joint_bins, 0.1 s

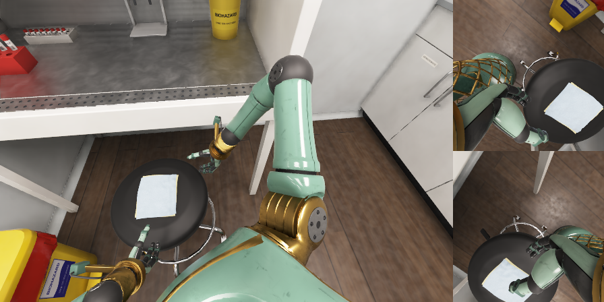R joints 138 46 -8 118 -139 1 -118, 388 -254 665, 72 54 -44, -37 -24 -90, 58, tips 13 4 104, 18 75 106, 3 75 106. L joints 83 32 69 135 41 60 67, 318 -8 667, 56 -72 -40, 29 -28 92, 59, tips 12 -4 104, 18 -75 105, 3 -75 105. Torso joints 481. Camera 101 -58 1211, 36 -45 -82, -78 -63 0

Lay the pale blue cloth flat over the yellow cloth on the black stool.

138 127 119 134 127 129 127 189 128 128 128 128 128 128 128 128 128 133 136 127 133 133 126 124 190 128 128 128 128 128 128 128 128 128 128
